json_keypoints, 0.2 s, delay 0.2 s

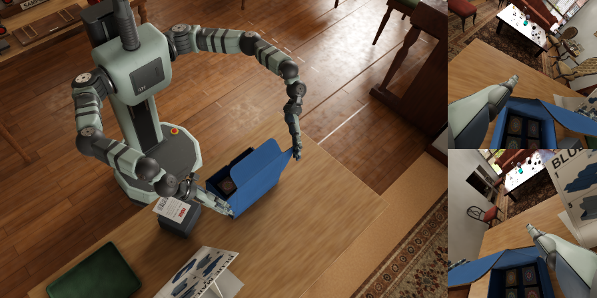R 694 -86 1000, 1 97 -25, 79 -16 -59, 23, tips 47 87 62, 22 121 82, 4 126 89, -15 122 82. L 689 169 1000, 3 -97 -25, -79 -18 59, 26, tips 47 -87 62, 22 -121 81, 4 -129 86, -14 -122 81. Base. Camera 1063 -432 2017, -40 36 -84, 66 75 1
{"right": {"points": [692.5, -202.3, 1029.8, 676.7, -82.6, 1012.7, 711.2, -89.6, 987.2], "thumb": [46.9, 87.4, 62.2], "index": [22.3, 120.6, 81.5], "middle": [3.8, 126.2, 89.1], "ring": [-15.0, 122.0, 81.6]}, "left": {"points": [685.0, 285.5, 1029.9, 671.1, 165.2, 1013.2, 707.2, 173.5, 986.4], "thumb": [47.0, -86.9, 62.4], "index": [22.2, -121.2, 80.9], "middle": [3.9, -129.2, 85.5], "ring": [-14.3, -122.4, 81.2]}, "base": [0.0, 0.0, 0.000]}

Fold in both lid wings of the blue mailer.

{"right": {"points": [666.7, -201.4, 1024.2, 658.7, -80.8, 1007.7, 692.6, -90.0, 982.0], "thumb": [47.0, 87.7, 62.3], "index": [22.4, 120.8, 81.4], "middle": [3.8, 129.1, 85.3], "ring": [-15.2, 121.9, 81.7]}, "left": {"points": [659.6, 283.8, 1024.9, 653.6, 162.9, 1008.9, 688.6, 173.2, 982.1], "index": [22.3, -122.4, 79.9], "middle": [4.0, -128.4, 85.9], "ring": [-15.4, -121.9, 81.3]}, "base": [0.2, 0.0, 0.000]}
